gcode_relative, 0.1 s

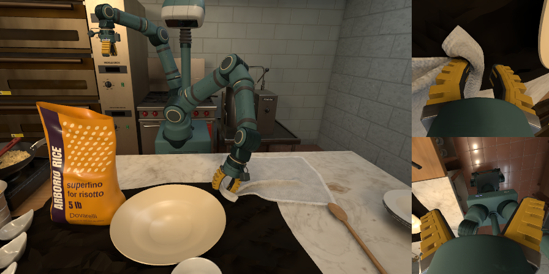R 391 47 448, 0 0 -100, 0 -100 0, 87. L -118 622 32, 37 0 -93, 93 1 37, 34. Camera 5 1302 490, -8 -93 -36, -100 8 2

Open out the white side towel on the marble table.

T2 G91 G1 X2.8 Y-0.2 Z4.1 A0.0 B0.0 C0.0 S33.4
